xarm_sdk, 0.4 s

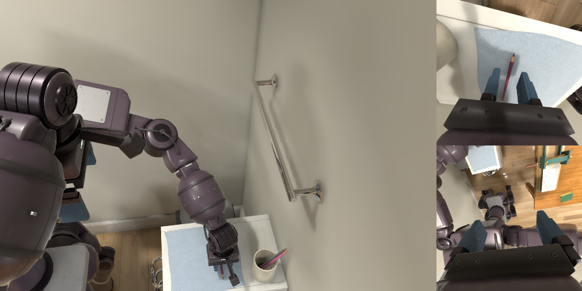R 440 -244 727, 0 0 -100, 0 -100 0, 94. L 693 -81 44, 0 1 -100, -100 -1 0, 34. Camera 601 -604 1173, 10 68 -73, 99 -14 1
right.set_servo_cartesian([439.5, -243.9, 726.8, -180.0, 0.0, -0.1])
right.set_gripper_position(850)
left.set_servo_cartesian([693.4, -80.6, 44.1, -179.8, 0.4, -89.3])
left.set_gripper_position(308)

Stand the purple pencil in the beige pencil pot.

left.set_servo_cartesian([693.3, -74.3, 35.9, -179.8, 0.4, -89.8])
left.set_gripper_position(199)
